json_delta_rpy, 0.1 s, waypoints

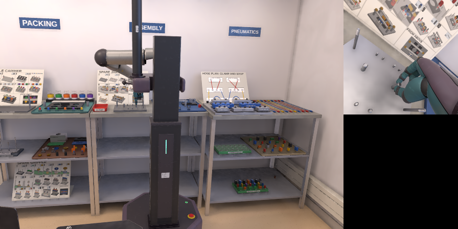R 462 152 49, 2 0 -100, 100 0 2, 0, tips 15 37 123, 17 56 125, 7 45 63, -10 43 56, -22 42 51. Base. Camera -1489 186 472, 96 -15 -25, -15 -99 3

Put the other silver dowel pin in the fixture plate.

{"arm": {"position": {"x": -1.7, "y": -1.1, "z": -10.5}, "rotation": {"roll": 0.0, "pitch": 0.1, "yaw": 0.0}, "thumb": {"thumb_x": 2.9, "thumb_y": 23.1, "thumb_z": -9.7}, "index": {"index_x": 3.2, "index_y": -22.2, "index_z": -10.2}, "middle": {"middle_x": 0.0, "middle_y": 0.0, "middle_z": -0.2}, "ring": {"ring_x": -0.1, "ring_y": 0.3, "ring_z": -0.1}, "little": {"little_x": 0.8, "little_y": -0.9, "little_z": 0.7}}, "base": {"forward": 0.7, "left": 0.2, "turn_left": 0.1}}
